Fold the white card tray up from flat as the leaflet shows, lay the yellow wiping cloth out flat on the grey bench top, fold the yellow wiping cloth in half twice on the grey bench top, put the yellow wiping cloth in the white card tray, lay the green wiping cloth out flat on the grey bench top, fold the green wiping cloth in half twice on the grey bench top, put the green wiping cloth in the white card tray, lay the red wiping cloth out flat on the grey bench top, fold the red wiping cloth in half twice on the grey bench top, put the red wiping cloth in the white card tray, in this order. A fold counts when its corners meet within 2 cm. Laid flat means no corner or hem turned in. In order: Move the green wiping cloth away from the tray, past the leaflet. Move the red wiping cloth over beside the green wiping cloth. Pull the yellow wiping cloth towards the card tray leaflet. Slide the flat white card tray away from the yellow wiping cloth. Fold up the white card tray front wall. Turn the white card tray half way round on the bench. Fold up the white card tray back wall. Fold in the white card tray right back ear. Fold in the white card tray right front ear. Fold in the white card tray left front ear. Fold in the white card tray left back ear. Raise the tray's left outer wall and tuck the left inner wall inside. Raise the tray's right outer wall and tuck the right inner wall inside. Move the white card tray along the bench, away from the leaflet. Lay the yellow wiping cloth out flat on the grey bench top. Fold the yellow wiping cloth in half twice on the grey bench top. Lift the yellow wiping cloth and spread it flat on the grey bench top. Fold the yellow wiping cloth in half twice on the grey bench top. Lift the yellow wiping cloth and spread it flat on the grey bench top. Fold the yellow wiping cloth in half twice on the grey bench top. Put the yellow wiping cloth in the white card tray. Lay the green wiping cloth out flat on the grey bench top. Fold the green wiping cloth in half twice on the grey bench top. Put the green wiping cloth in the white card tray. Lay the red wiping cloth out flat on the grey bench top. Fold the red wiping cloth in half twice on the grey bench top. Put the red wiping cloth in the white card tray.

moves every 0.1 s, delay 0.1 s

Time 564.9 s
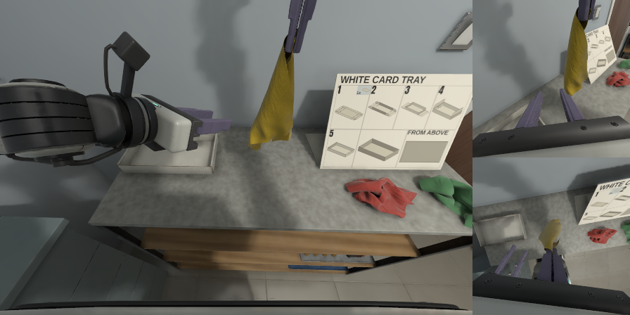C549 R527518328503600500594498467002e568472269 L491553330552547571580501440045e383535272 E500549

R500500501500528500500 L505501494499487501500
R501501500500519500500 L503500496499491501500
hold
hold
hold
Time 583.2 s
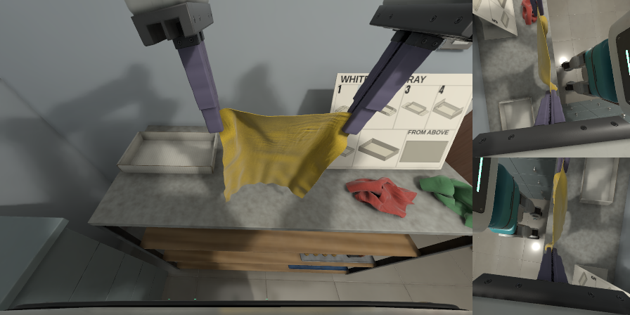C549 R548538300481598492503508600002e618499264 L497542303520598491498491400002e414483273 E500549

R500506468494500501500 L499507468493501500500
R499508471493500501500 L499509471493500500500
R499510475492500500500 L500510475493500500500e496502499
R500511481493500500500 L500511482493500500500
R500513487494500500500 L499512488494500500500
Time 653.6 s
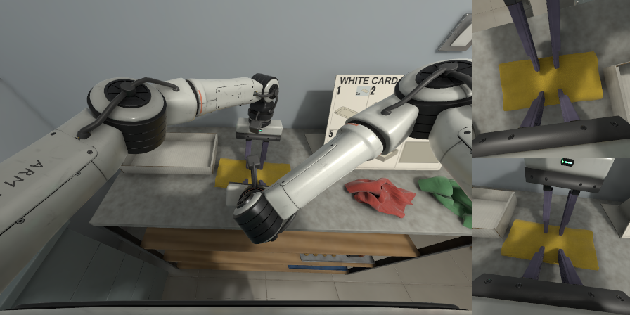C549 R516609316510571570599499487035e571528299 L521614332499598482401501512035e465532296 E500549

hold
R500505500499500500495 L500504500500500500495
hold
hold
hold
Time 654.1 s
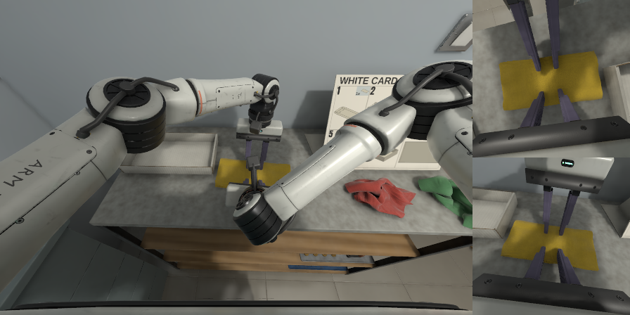C549 R516609316510570571599499487030e571528299 L521614332498598483401500512035e465532296 E500549

hold
hold
R501505500498500500496 L500503500499500500496
hold
hold
hold
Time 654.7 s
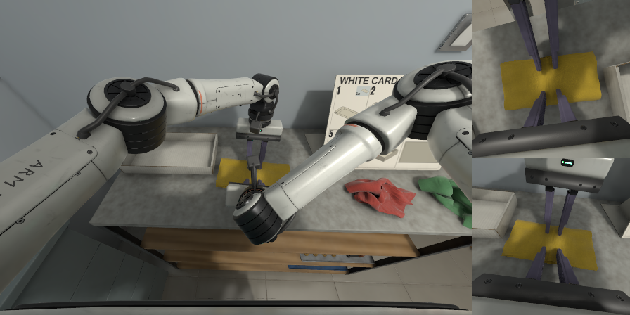C549 R516609316510570570599499487027e571528299 L521614332498598482401500512027e465532296 E500549

R501505499499500499496 L500504500500500500496
hold
hold
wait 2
L500503500499500500500
L500503500499500500503
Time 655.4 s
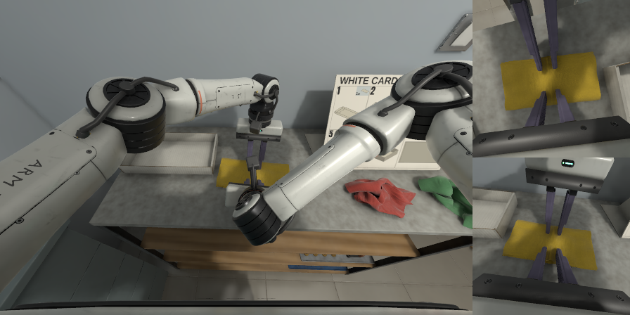C549 R516609316511570571599499486024e570528299 L521614333498598483401500512024e465532296 E500549

hold
hold
L500504500500500500497
hold
hold
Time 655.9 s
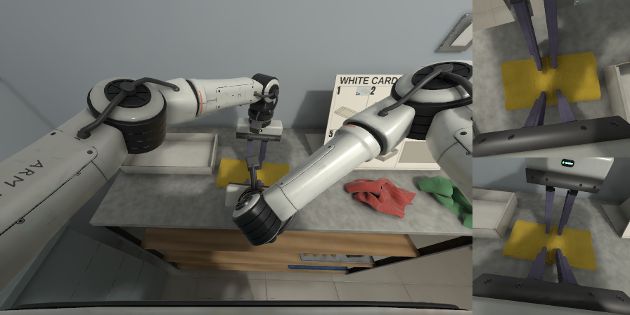C549 R516609316511570571599499486024e570528299 L521614333498598482401500512027e465532296 E500549

R501505500498500500504 L500504500499500500503
hold
R501505499498500500508 L500504499499500500508
hold
hold
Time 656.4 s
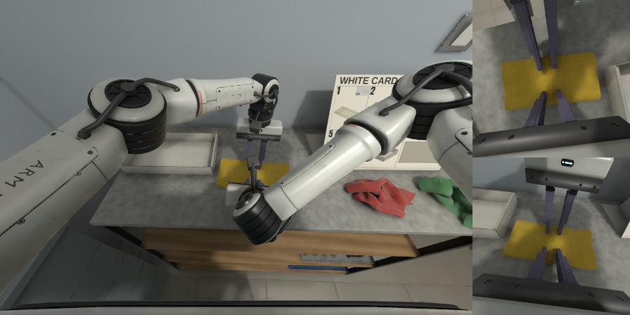C549 R516609316510570571599499486029e571528299 L521614332498598482401501512032e465532296 E500549

hold
R501505500499500500505 L500504500500500500504
hold
R500504500 L499503500
R501500500 L499498500
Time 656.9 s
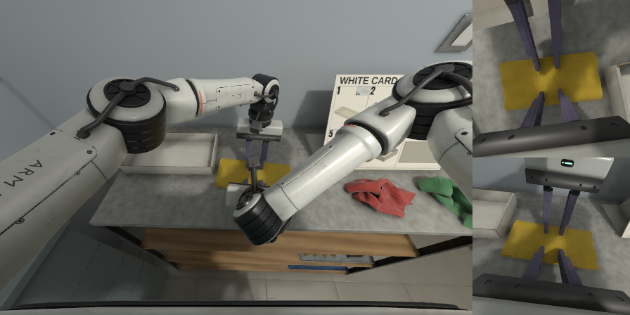C549 R516609316510570571599499486035e571528299 L521614333498598483401500511035e465532296 E500549

R501495500 L498493500
R500489500e501488498 L499488500
R500484500499499500500 L500486500
R504484498497495499500 L500491500
R511486496494491498500
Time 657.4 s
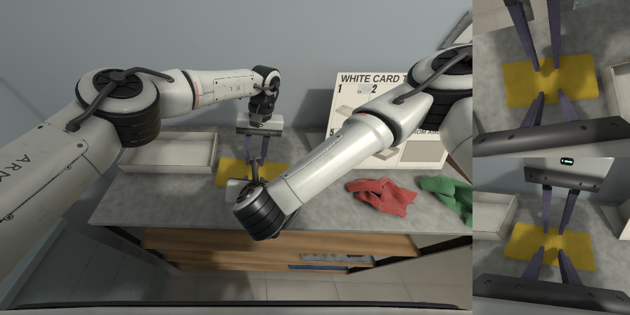C549 R516603316510571570599499487036e572523298 L520608332499598482401501512036e464529296 E500549

R521489493493489498500
R528490491493489498500
R530491492493490498500
R528491494493489498500e549484472 L500501500500500500509
R525492496494488499500 L499501499502500500500
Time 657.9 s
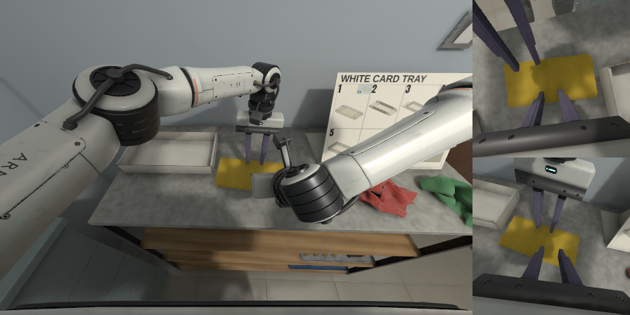C549 R528596313500579562600495506036e595514290 L520607332499598482401501511036e463528296 E500549

R521492498496486500500 L499500498504501500517
R520494499496485500500 L499499496505501500500
R519494500497485500500 L499498494505501499514
R518494500497486500500 L499498493505501499500
R517493500497486500500e531514462 L498499492505500499508
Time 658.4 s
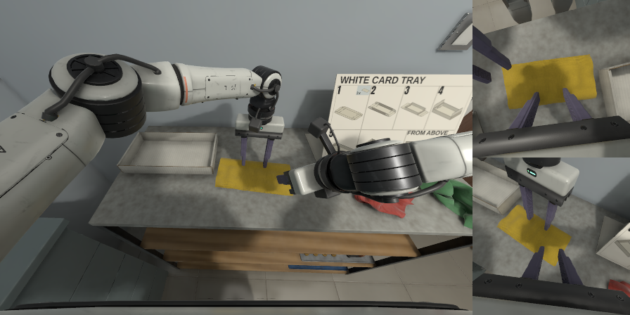C549 R540593312486583553595496532036e620512270 L520608331499599489401500513062e457525297 E500549

R516494500497485500500 L499499492505500500500
R514495500497485500500 L499500493504501500508
R512494501499484501500 L500500494e495491498
R511493501502484503500 L499502494500500499507
R511492501503484503500 L501503494
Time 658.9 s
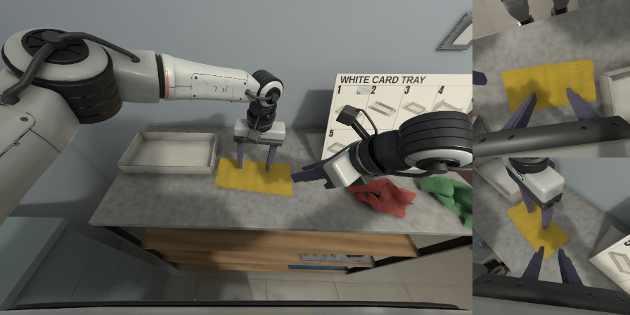C549 R549589313471585543582499557036e633519251 L519608327500600497401500514078e452519297 E500549

R511493501503484503500 L501504494500500500508
R509494501503485503500 L500505495
R508495500503485503500 L500505496500500500507
R507496499504484503500 L500506497
R506498498504484504500 L501506498
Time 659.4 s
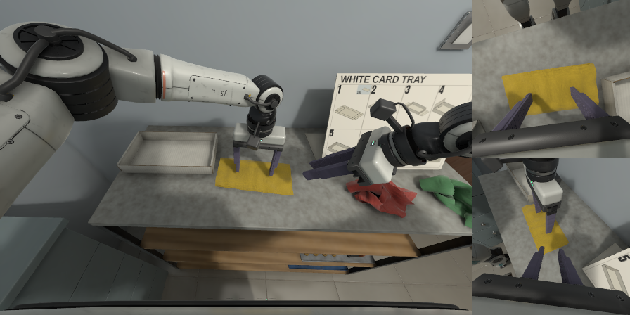C549 R554586313454581537562500578036e638526239 L520610324500600497401500514100e451519297 E500549

R505499498503484505500 L501504500
R504499498502484506500 L500503500
R503499497502483507500 L499504500
R503498497502483508500 L500504500
R503498497502484508500 L500503500
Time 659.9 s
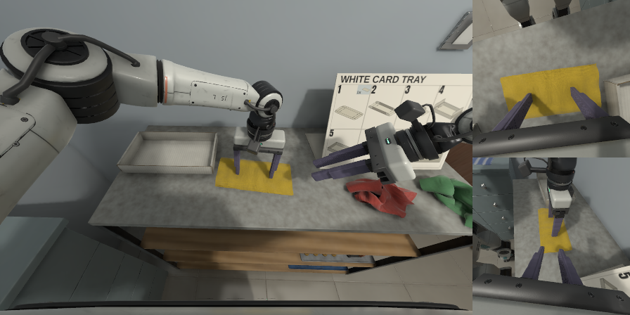C549 R557585313436573524536501593036e639530235 L520612323500600497401500514100e451520297 E500549

R503499497502484508500 L500503500
R502499497503484508500 L500503500
R501499498503485507500 L500503500
R500499499502491504500 L500502500
R500500500500497502500
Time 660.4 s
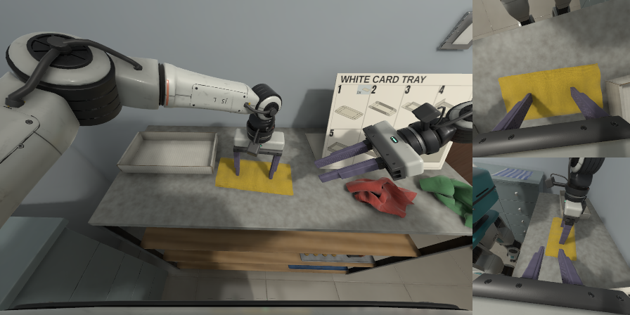C549 R559584312421562505507500600036e638529241 L520614324500600497401500514100e452521297 E500549

hold
R500500500500500500500
hold
L500502499500499500500
L501503498500497500500
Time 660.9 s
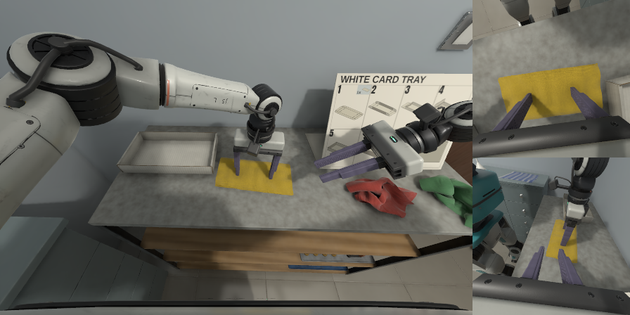C549 R558584312420560503504500600036e637529242 L520614324500600497401500513100e452521297 E500549

L501503497500493500500
L500503496499490500500
L500502495499488500500
L500502495500488500500
L500502495500488500500
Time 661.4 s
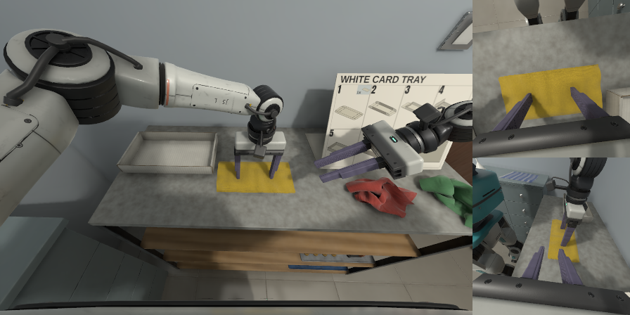C549 R558584312420560503504500600036e637529242 L520614323500600497400500498100e452520297 E500549

L500502494500488500500
L500502494500488500500
L500502495500488500500
L500503495499488500500
L500503495499488500500
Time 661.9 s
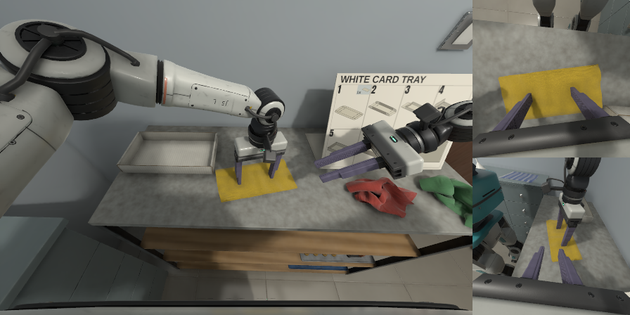C549 R558584312420560503504500600036e637529242 L521614321501600498403500476100e452518297 E500549

L499503495500487500500
L498503495500486500500
L498503495500486500500
L498503495500485500500
L498503494499485500500e500494499
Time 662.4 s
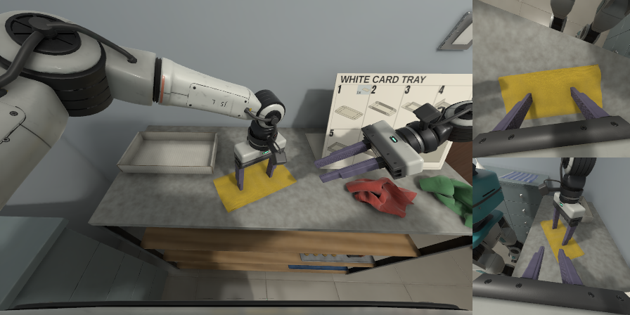C549 R558584312420560503504500600036e637529242 L521614319501600498411500454100e452517296 E500549

L497502494499486500500
L496502495500486500500
L496502495500485500500
L496502495500485500500
L496502494500487500500
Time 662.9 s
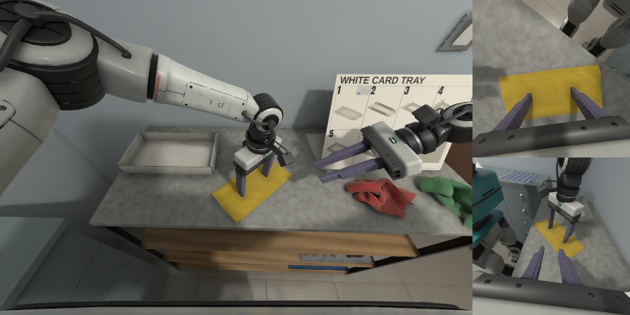C549 R558585312420560503504500600036e637530242 L520614318502600499427500432099e451514296 E500549

L497502496500492500500
hold
hold
L498502497500494500500
L497502494500489500500
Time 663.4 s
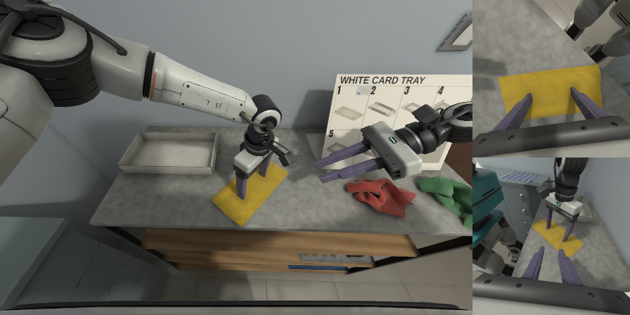C549 R558585312420560503504500600036e637530242 L519614317502600499434500425099e450513296 E500549

L496502493500487500500
L496502494500487500500
L496502494500487500500
L496502494500487500500
L496502494500487500500
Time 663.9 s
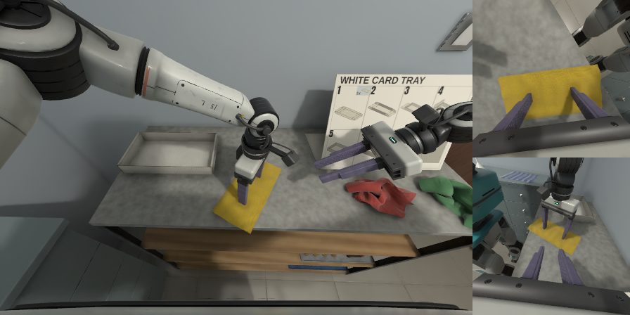C549 R558585312420560503504500600036e637529242 L517614316502600499452500412099e449510295 E500549

L496502494500487500500
L496502494500488500500e500492497
L495502494500489500500
L496502493500489500500
L496502493500489500500
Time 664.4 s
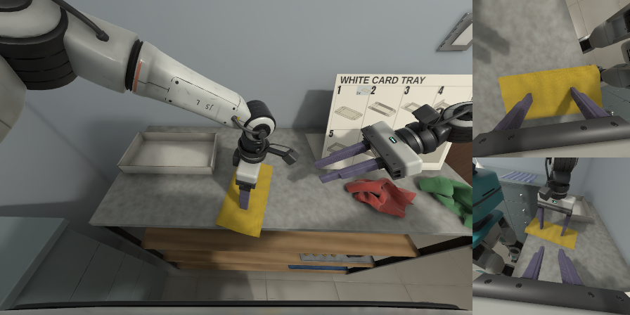C549 R558585312420560503504500600036e637530242 L515614313502600500472500404099e449507294 E500549

L496502493500489500500
L496502494500489500500
L497502495500489500500
L498501496500490501500
L498498498500494501500
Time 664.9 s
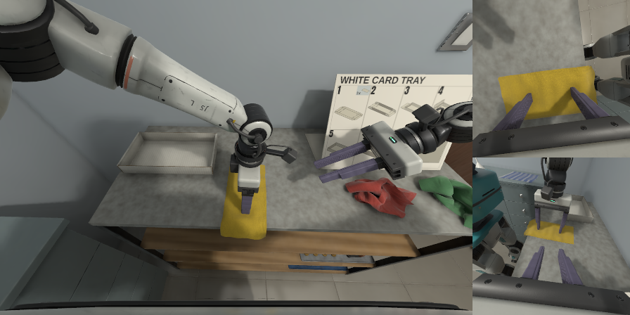C549 R558585312420560503504500600036e637529242 L512614311502600500494500400099e448504293 E500549

L499494499500498500492
L499488500
L499484500500500500487
L498481501
L498479503500500500480
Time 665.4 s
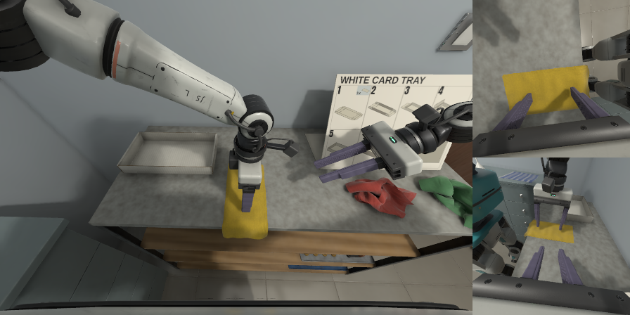C549 R558585312420560503504500600036e637530242 L511609311502600500497500400090e447501291 E500549

L497476504
L497475505
L499484503
L500495501
L500500500
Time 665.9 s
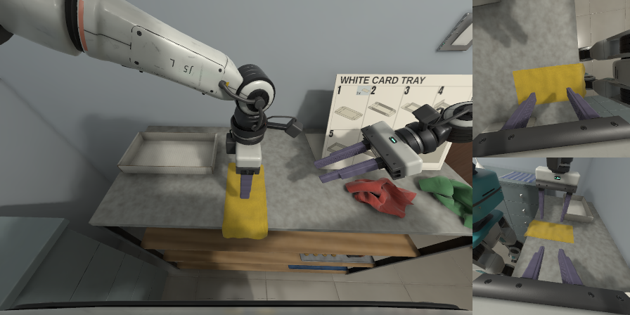C549 R558585312420560503504500600036e637529242 L510598312502600500497500400080e443496289 E500549

hold
B499500500
B491500500
B477500500
B462500500
B450500500
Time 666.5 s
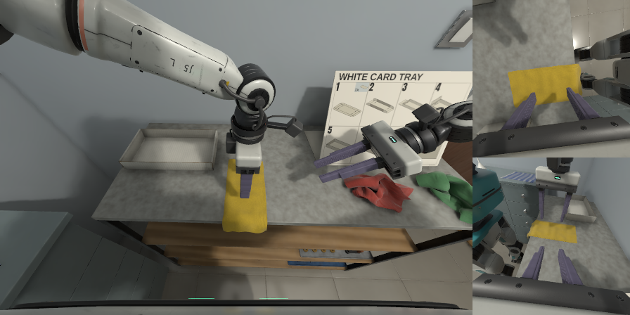C549 R558585311420560503504500600036e637529243 L510598312502600500497500400080e443496291 E500549

B445500501
B445500501
B451500501
B462500500
B477500500
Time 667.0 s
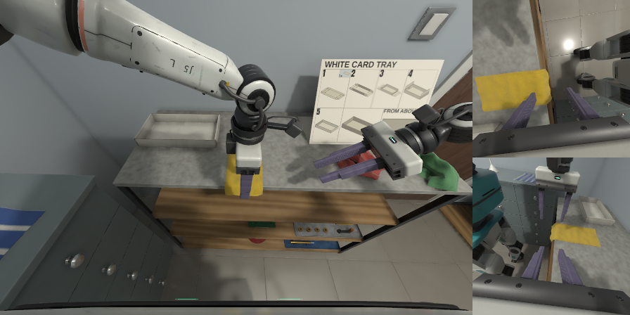C549 R558584312420560504504500600036e637530245 L510598313502600500497500400080e443496292 E500549

hold
hold
hold
L500500500
hold
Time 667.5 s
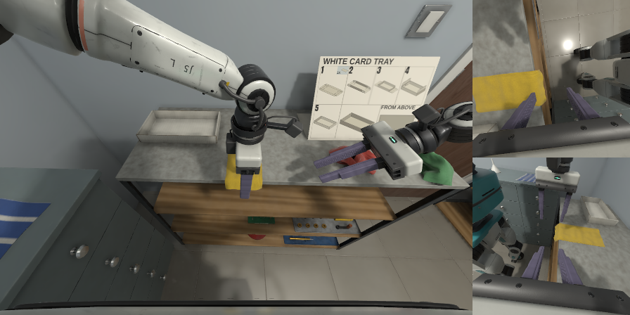C549 R558585312420560503504500600036e637529241 L510598312502600500497500400080e443496289 E500549

hold
hold
L500501499505500499500
L500502498511500499496
L500503498513500499500
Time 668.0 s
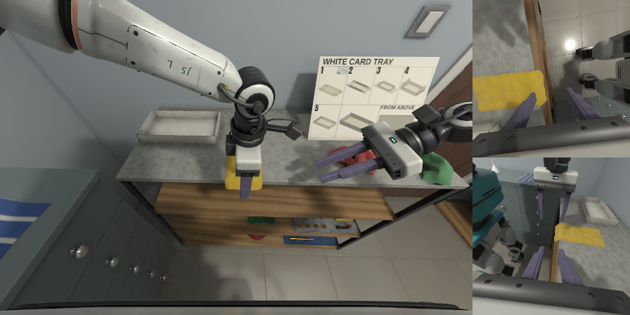C549 R558585312420560503504500600036e637529242 L510598312503600505497505400080e443495289 E500549

L501504499513500499500
L501505500513500499506
L501504500513501498497
L500504500513501498500
L499505500513500499500
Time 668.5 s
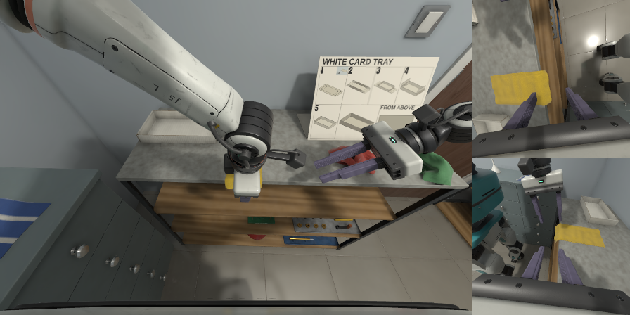C549 R558585312420560503504500600036e637529242 L511600312505595530497530405076e449486282 E500549

L499506502513500499506e522493489
L500505502512500499514e513502499
L500503501507500499500e496513512
Le481521521
L500500501e475526524
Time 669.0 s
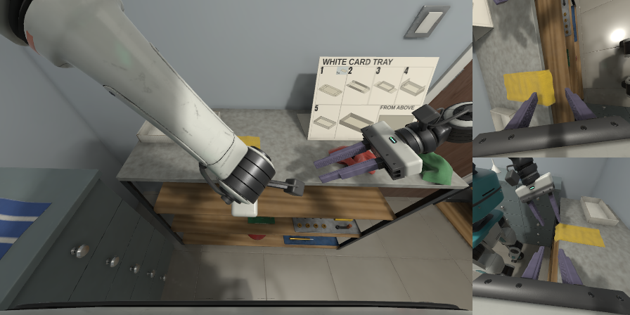C549 R558585312420560503504500600036e637529242 L510601313507588547498548412081e456484280 E500549

L500500501500500500485e476530524
Le477532522
Le479534519
Le481535516
Le483536514
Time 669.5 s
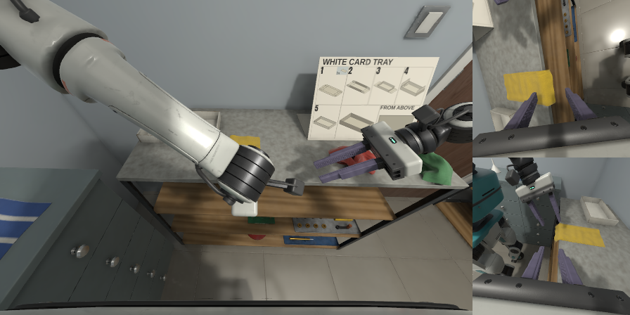C549 R558585312420560503504500600036e637529242 L511601313507588547497547412072e443501291 E500549

L500502501502500500497e489532511
L500504503507500500500
L501507503512500499500
L501509503513500499500
L500510504513500499500
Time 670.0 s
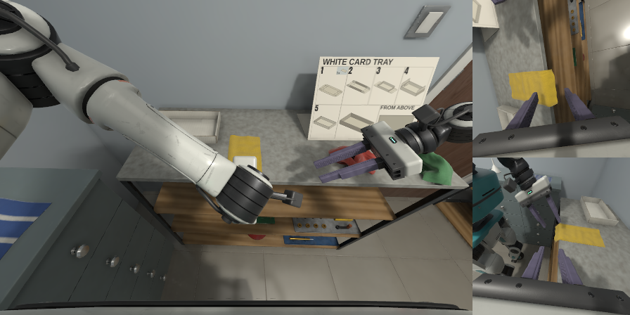C549 R558585312420560503504500600036e637529242 L511603314507582557498558418069e441513296 E500549

L500510505513500500500
L500510504513500500493
L500510504513500499500
L500510504513501499500
L500509504513501500500
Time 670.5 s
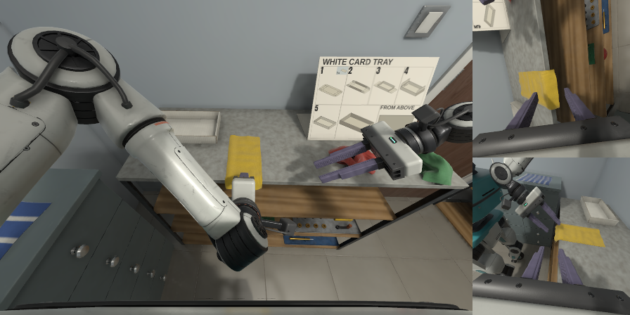C549 R558585312420560503504500600036e637530242 L511608316508565575499576435069e453520297 E500549

L500508503512500500500
L500507503511500499500
L500507503510500499500
L500507503510500500500
L501506503510500500500
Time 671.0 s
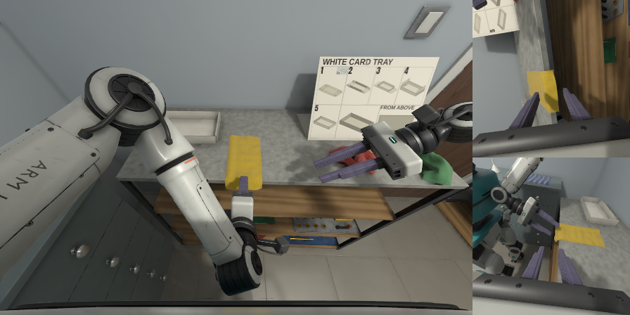C549 R558585312420560503504500600036e637529242 L511611318509547588499588452062e464529296 E500549

L501504504510500500500
L500502504508500500500e504518498
L500501504505500500500
L499501507e493507502
L501501509
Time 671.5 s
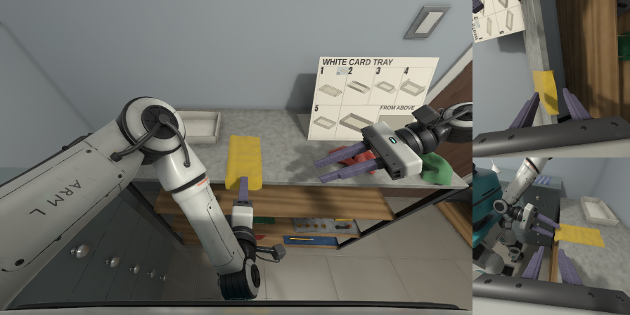C549 R558585312420560503504500600036e637530242 L511612319509535593499594465062e469538294 E500549

L501501511500500500500
L500500511501500500500
L499500510
hold
hold
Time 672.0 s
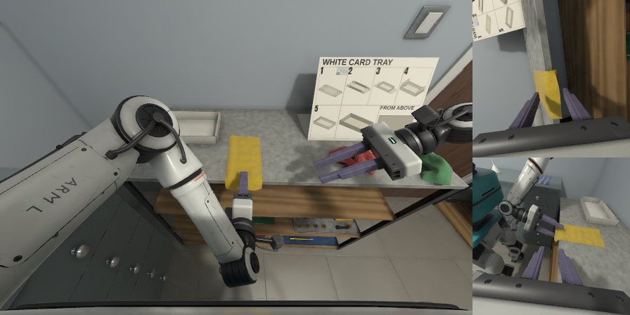C549 R558585312420560503504500600036e637530242 L511613325509533594499594467062e466538295 E500549

hold
L500499503
L500497506500500500496
L500496504
L500497501
L500497499500500500507
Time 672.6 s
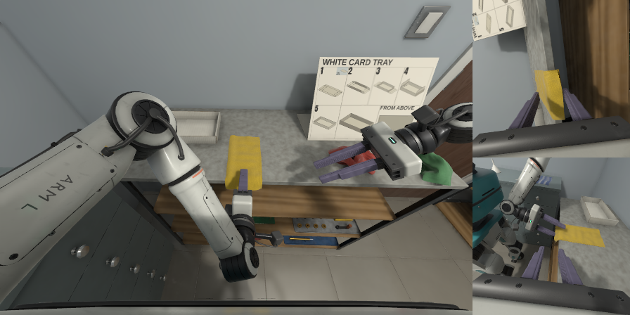C549 R558585312420560503504500600036e637530242 L511612327509533594499594467061e465537295 E500549

L500497498500500500494
L500497497
L500497497500500500490
L500497496
L500498496500500500484
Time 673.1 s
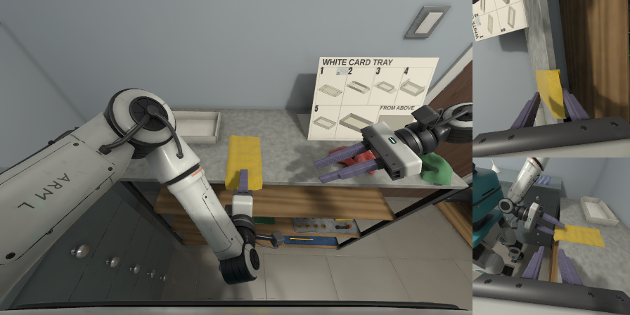C549 R558585312420560503504500600036e637530242 L511610326509534594499594466058e465536295 E500549

L500498496
L500497496500500500494
L500497496
L500497497
hold
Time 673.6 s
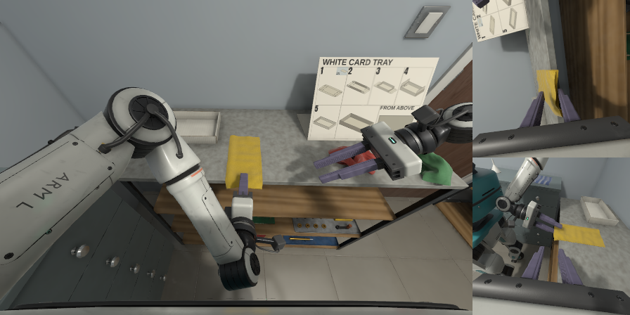C549 R558585312420560503504500600036e637530242 L511609323509534594499594466036e465536295 E500549

hold
L500500500500500500495
hold
L500501500500500500495
L500501501
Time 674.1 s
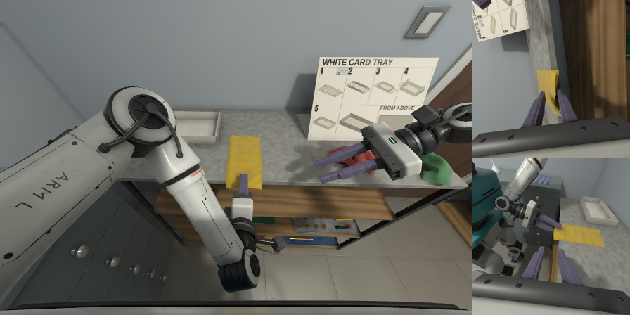C549 R558585312420560503504500600036e637530242 L511608323509534594499594466031e466535295 E500549

L500501502
hold
hold
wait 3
L500500501
hold
